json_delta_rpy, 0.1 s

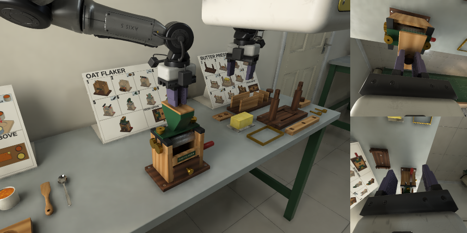R 299 -227 1139, 0 0 -100, -97 -26 0, 60. L 286 53 1110, 0 0 -100, 0 -100 0, 20. Base. Camera -189 381 1349, 74 -50 -45, -56 -83 -1

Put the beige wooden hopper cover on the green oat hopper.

{"left": {"grip": 0.43}}
